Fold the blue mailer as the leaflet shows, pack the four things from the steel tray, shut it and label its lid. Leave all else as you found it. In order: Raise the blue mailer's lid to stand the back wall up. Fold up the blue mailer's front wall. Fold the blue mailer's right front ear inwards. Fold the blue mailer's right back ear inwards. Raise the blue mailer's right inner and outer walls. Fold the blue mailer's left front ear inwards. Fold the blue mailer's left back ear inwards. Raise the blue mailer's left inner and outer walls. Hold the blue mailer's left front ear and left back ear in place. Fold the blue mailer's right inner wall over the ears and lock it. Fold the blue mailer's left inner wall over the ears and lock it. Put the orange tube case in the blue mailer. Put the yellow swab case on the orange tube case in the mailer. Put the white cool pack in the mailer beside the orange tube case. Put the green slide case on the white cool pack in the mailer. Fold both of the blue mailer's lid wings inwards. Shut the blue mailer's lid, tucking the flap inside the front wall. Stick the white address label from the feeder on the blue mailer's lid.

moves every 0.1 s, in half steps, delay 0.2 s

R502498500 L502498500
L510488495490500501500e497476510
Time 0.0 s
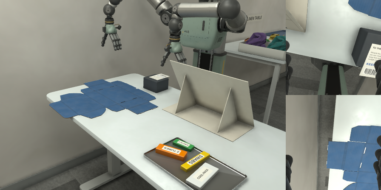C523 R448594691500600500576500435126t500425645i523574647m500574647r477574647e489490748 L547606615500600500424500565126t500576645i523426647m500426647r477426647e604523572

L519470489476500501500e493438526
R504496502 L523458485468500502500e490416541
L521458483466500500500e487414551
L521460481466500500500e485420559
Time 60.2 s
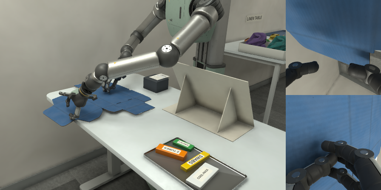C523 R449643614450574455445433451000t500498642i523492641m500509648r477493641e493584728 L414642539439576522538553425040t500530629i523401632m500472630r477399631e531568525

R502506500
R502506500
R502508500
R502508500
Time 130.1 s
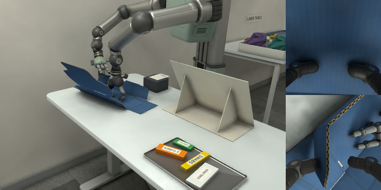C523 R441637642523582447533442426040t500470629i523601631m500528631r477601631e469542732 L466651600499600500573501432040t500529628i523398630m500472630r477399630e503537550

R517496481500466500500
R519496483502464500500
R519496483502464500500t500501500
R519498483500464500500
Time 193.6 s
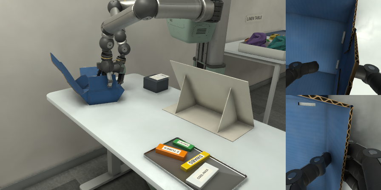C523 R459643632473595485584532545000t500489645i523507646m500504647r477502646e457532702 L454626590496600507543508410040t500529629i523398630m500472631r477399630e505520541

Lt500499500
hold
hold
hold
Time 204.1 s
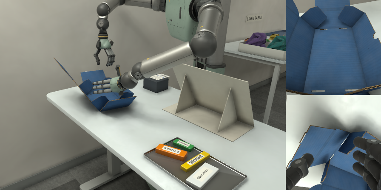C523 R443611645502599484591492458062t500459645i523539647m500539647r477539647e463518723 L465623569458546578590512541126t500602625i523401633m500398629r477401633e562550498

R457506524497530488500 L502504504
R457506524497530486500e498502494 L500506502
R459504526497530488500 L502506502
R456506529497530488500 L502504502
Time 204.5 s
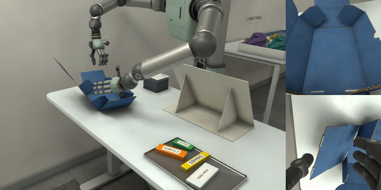C523 R433612651508598480575481437062t500459645i523539647m500539647r477539647e464520726 L465624570458546578590512541126t500602625i523401633m500398629r477401633e562550499

R454516535497530488500 L502504502
R450526537497528488500 L502504502
R446534541495528488500 L502504502
R458530534498522492500 L502504502
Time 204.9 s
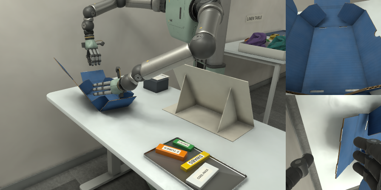C523 R422615657513596476556473422062t500459645i523539647m500539647r477539647e464522725 L465626570458546578590512541126t500602625i523401633m500398629r477401633e561551499

R481514517
hold
R504496500
hold
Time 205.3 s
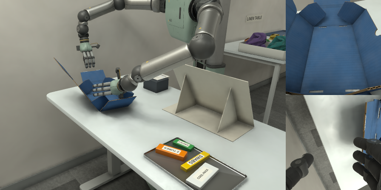C523 R414620663515595473545469416062t500459645i523539647m500539647r477539647e463526722 L465627570458547578590512541126t500602625i523401633m500398629r477401633e561552499

hold
hold
L500498500
hold
hold
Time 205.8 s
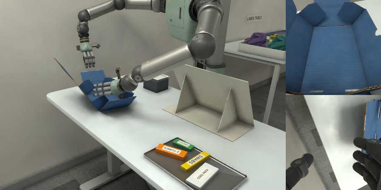C523 R415620663514595473545469416062t500459645i523539647m500539647r477539647e463526723 L465627570458546578590512541126t500602625i523401633m500398629r477401633e561552499

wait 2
L502502500
L502504500
L502504500
L500504500
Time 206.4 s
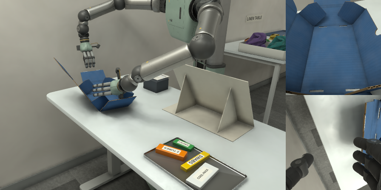C523 R415620663514595473545469416062t500459645i523539647m500539647r477539647e463526723 L465627570458546578590512541126t500602625i523401633m500398629r477401633e561552499

L500506500
L500506502r500495495
L502498500r500499498
Lr500495493
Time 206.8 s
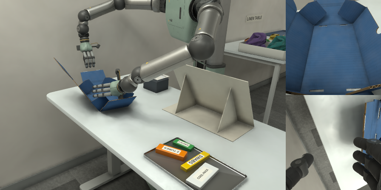C523 R415620663514595473545469416062t500459645i523539647m500539647r477539647e463526723 L464628570458546578590513541126t500602625i523401633m500398629r477401632e560553500

Lr500495492
L502498502r500493490
Lr500495493
Lr500498497
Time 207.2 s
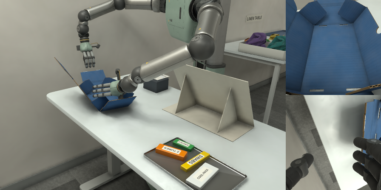C523 R415620663514595473545469416062t500459645i523539647m500539647r477539647e463526723 L464628570458547578590512541126t500602625i523401633m500398629r477399631e561553500

Lr500499498
hold
L500502502500500498500r500501500
Lr500500499
L502502502r500495494
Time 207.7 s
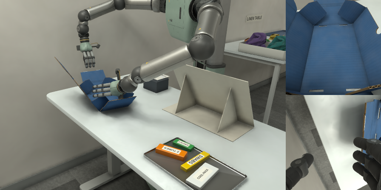C523 R415620663514595473545469416062t500459645i523539647m500539647r477539647e463526723 L464628570458547578590512541126t500602625i523401633m500398629r477400632e561553500

L504504502r500493492
Lr500493491
Lr500497494
L502500502r500497494
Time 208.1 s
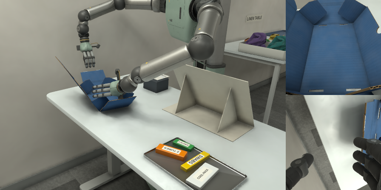C523 R415620663514595473545469416062t500459645i523539647m500539647r477539647e463526723 L464629570458547578590512541126t500602625i523401633m500398629r477400632e560553500

Lt500499501i500498497m500502501r500497494
L504498500500502500500t500495504i500502499m500506503r500498497
L506498498t500492507i500506501m500509505r500499498
L506496498t500489510i500509504m500511507r500499499
L506496498500500502500t500489509i500507503m500511507
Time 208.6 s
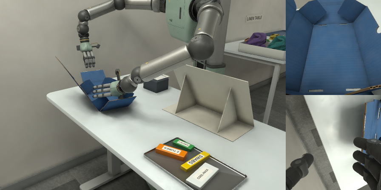C523 R415620663514595473545469416062t500459645i523539647m500539647r477539647e463526723 L464629570459547578591512541126t500601626i523402633m500400630r477398630e560553500

L504496496498500502500t500489508i500508505m500512508r500498497
L504496496t500489508i500509506m500510507
L502496496500502502500t500489508i500511508m500510507
L500496496t500490507i500511507m500510506
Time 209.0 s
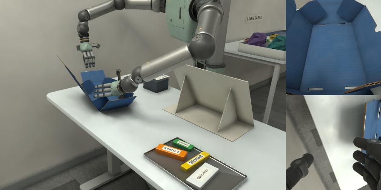C523 R415620663514595473545469416062t500459645i523539647m500539647r477539647e463526723 L465628569459547578591513540126t500590635i523411637m500413638r477400632e561552499

L500496498498500502500t500494504i500505503m500506503
Lt500493504i500505503m500505503
Lt500495502i500503501m500503501r500498497
Lt500485505i500509503m500508503r500503501
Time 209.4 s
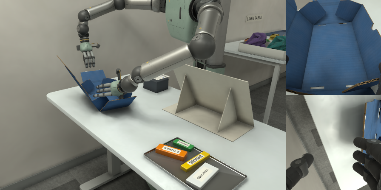C523 R415620663514595473545469416062t500459645i523539647m500539647r477539647e463526723 L465628569459547578591514540126t500581643i523422645m500424645r477402633e561552499

Lt500474507i500515505m500514504r500509504
Lt500472507i500515505m500514504r500509504
Lt500477505r500509503
Lt500516495i500491497m500490497r500503501
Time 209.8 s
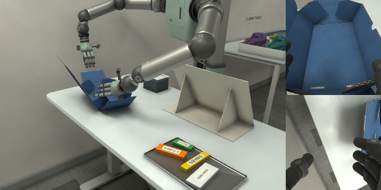C523 R415620663514595473545469416062t500459645i523539647m500539647r477539647e463526723 L465628569459548578591514540120t500569647i523430648m500431648r477406637e561552499

Lr500513507
Li500488496r500512507
hold
hold
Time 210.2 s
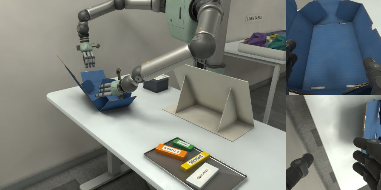C523 R415620663514595473545469416062t500459645i523539647m500539647r477539647e463526723 L465628569459548578591514540116t500564649i523432648m500431648r477415640e561552499

hold
L502498498506500502500t500504498i500496498m500496498r500498499
L502496498512500505500t500507496i500493496m500493496r500494497
L502496496514498507500t500507496i500493496m500493496r500493496
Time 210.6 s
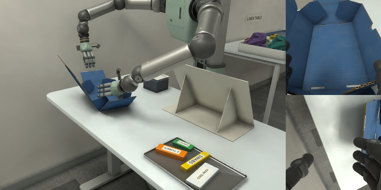C523 R415620663514595473545469416062t500459645i523539647m500539647r477539647e463526723 L465628569459548578591514540126t500575645i523427647m500427647r477426646e561552499

L502496496514498507500
L502496496514498507500
L500494498514500507500
L500494498512500505500
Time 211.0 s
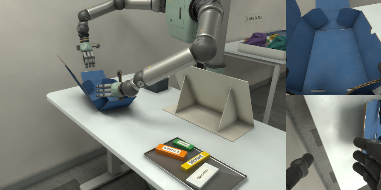C523 R415620663514595473545469416062t500459645i523539647m500539647r477539647e463526723 L465627568456538581590514542126t500581641i523420643m500420643r477420643e563555500

L500496496512498505500
L502498496514498507500
L502496496512498507500
L502498498508500504500
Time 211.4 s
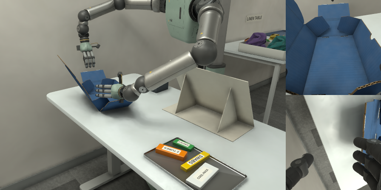C523 R415620663514595473545469416062t500459645i523539647m500539647r477539647e463526723 L465626567454528584589514544126t500583640i523419642m500419643r477419642e564558501

hold
hold
hold
L500500502
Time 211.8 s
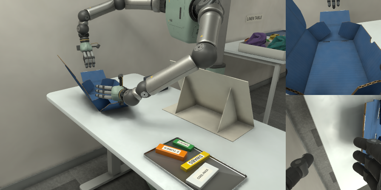C523 R415620663514595473545470416062t500459645i523539647m500539647r477539647e463526723 L465626567453521586588514545126t500583640i523419642m500419643r477419642e565561502

hold
L498502502
L498502500498500502500
L498502502
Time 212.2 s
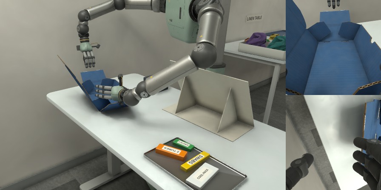C523 R415620663514595473545470416062t500459645i523539647m500539647r477539647e463526723 L464626567453521586588514545126t500583640i523419642m500419643r477419642e564561502

hold
L500500502
hold
L502498500
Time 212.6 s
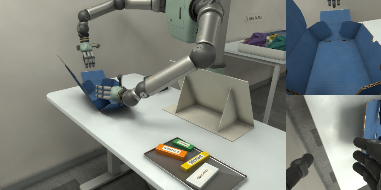C523 R415620663514595473545469416062t500459645i523539647m500539647r477539647e463526723 L463627567453521586588515545126t500583640i523419642m500419643r477419642e563562503

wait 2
L502500500t500500501
L502500500500500498500
L502502502
hold
L504502500502500500500
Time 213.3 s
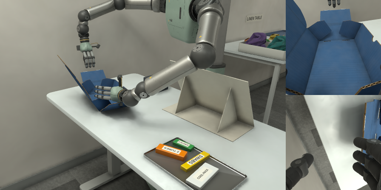C523 R415620663514595473545469416062t500459645i523539647m500539647r477539647e463526723 L464627567453521586588514545126t500584641i523419642m500419643r477419642e563562503

Lt500499500r500501501
L504502500t500499500
Lt500499500
Lr500502501
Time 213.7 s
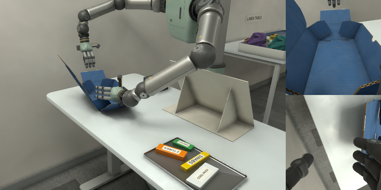C523 R415620663514595473545469416062t500459645i523539647m500539647r477539647e463526723 L464627567453521586588514545126t500583641i523419642m500419643r477418642e563562503

L502502500500500498500
Lr500503501
Lt500501499
Lt500499501i500501501m500502501r500501501
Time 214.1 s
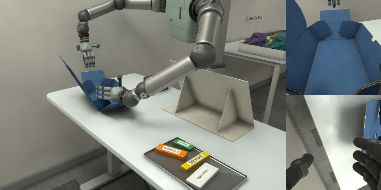C523 R415620663514595473545469416062t500459645i523539647m500539647r477539647e463526723 L464627567453521586588513545126t500582641i523419642m500419643r477418642e563562503

L504502502500500500500t500495503i500504503m500505503r500499500
L506500502500500502500t500492504i500508504m500509504
L506502502500500502500t500489503i500511503m500511503
L504502502498500502500t500489502i500512502m500511502
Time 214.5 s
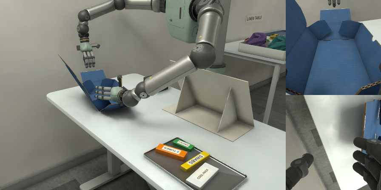C523 R415620663514595473545469416062t500459645i523539647m500539647r477539647e463526722 L464627567453521586588514545126t500582642i523420643m500420643r477418642e563562503

L502502504498500504500t500493501i500510501m500510501
L502502506t500499500i500509500m500509500
L504502506498502504500i500510500m500510500
L504504504t500499500i500504500m500504500
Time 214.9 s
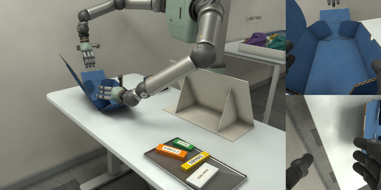C523 R415620663514595473545469416062t500459645i523539647m500539647r477539647e463526722 L464627567453521586588515544121t500571645i523432647m500432647r477417642e564562503

L502504506498500504500t500495500i500505500m500504500
L504506506t500491500
Lt500490500m500503500
Lt500495501m500501500r500504502
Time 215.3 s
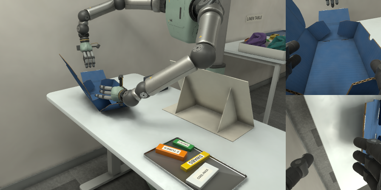C523 R415620663514595473545469416062t500459645i523539647m500539647r477539647e463526722 L464627568453521586588517544109t500568645i523441647m500441647r477418642e563562503

Lt500492503i500506501m500506501r500510504
Lt500483503i500511501m500511501r500515506
Lt500480502i500512501m500512501r500514505
Lt500481500i500514500m500514500r500515506
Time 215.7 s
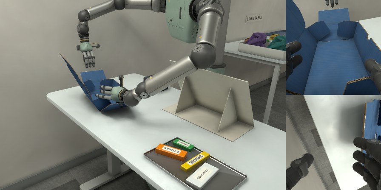C523 R415620663514595473545469416062t500459645i523539647m500539647r477539647e463526722 L464628568453521586588518544098t500559646i523444647m500444647r477420643e564562503

Lt500484498i500507500m500507500r500514505
L502502502500500500500t500489497i500503500r500512503
Lt500496497i500497500m500497500r500509500
Lt500505498i500493500m500493500r500504498
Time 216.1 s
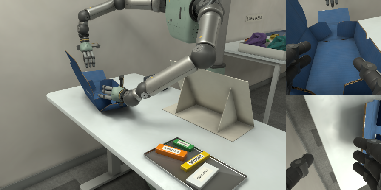C523 R415620663514595473545469416062t500459645i523539647m500539647r477539647e463526722 L465628568453521586588519544064t500540648i523459648m500458648r477435649e564562503

Lt500511500i500491500m500491500r500509497
Lt500513500i500492500m500492500r500506498
Lt500512500i500494499m500494499r500503498
Lt500511499i500496499m500496499r500499499
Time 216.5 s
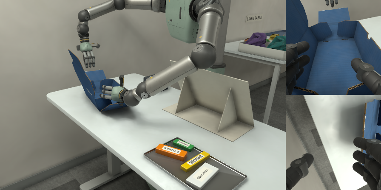C523 R415620663514595473545469416062t500459645i523539647m500539647r477539647e463526722 L465628568453521586588520544068t500539646i523453648m500453648r477444649e564562503

Lt500509499i500496499m500496499r500498499
Lr500498500
Lt500505500
Lt500505500r500499500
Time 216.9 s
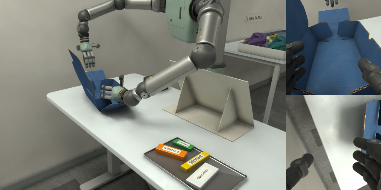C523 R415620663514595473545469416062t500459645i523539647m500539647r477539647e463526722 L464628568453521586588519544085t500550646i523447647m500447647r477447647e564562503

Li500499500m500499500
hold
Li500499500m500499500r500499500
hold
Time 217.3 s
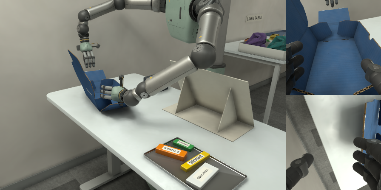C523 R415620663514595473545469416062t500459645i523539647m500539647r477539647e463526722 L464628568453521586588519543091t500554646i523446647m500446647r477445647e564562503

Lt500485499i500519500m500519500r500503500
L504506502500500502500t500477498i500524499m500524499r500508500
L506506504t500469496i500526498m500526498r500513501
L508506506498500502500t500471494i500519497m500519497r500514500
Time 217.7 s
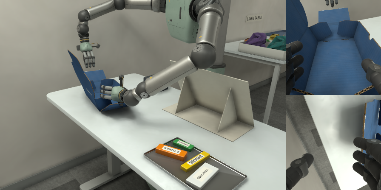C523 R415620663514595473545469416062t500459645i523539647m500539647r477539647e463526723 L464628568453521586588519543088t500553646i523448647m500448647r477445647e564562503

L508508506498500502500i500511498m500511498
L508508506500500502500i500504500m500504500r500512499
L508508508500502502500t500501501i500497501m500497501
L508508508500502502500t500508503i500493502m500493502r500505500
